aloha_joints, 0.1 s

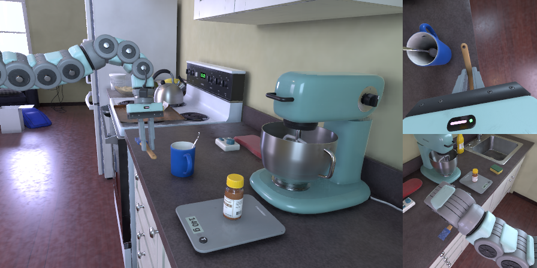R joints 14 20 -16 13 -34 -38 85, 750 -33 73, 2 -27 -96, -100 -8 0, 15. Torso joints 458. Base. Camera 607 -891 406, 34 89 -31, 94 -34 5
[0.249, 0.353, -0.273, 0.223, -0.585, -0.665, 1.480, 0.14, 0.458, 0.000, 0.000, 0.000]

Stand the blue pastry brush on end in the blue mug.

[0.414, 0.386, -0.423, 0.171, -0.792, -0.650, 1.481, 0.00, 0.458, 0.000, 0.000, 0.000]
